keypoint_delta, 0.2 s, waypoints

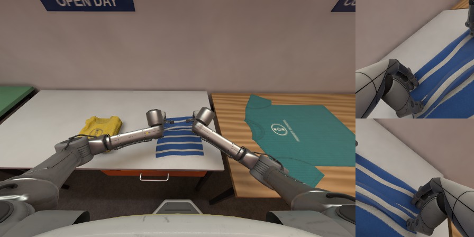R 121 664 506, 0 100 0, 0 0 100, 34, tips 15 27 134, 25 77 135, 7 76 135, -12 77 131. L -99 664 497, 0 100 0, 1 0 -100, 35, tips 14 -25 134, 25 -76 135, 7 -76 135, -11 -77 131. Base. Head 0 50. Camera 1501, 0 77 64, 100 0 0

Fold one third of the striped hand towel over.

R501502497500500487500500513t498490501i500506500m500507501r500504500 L500502496500500492500500510t498509500i500498500m500497500r500498500 B500500500
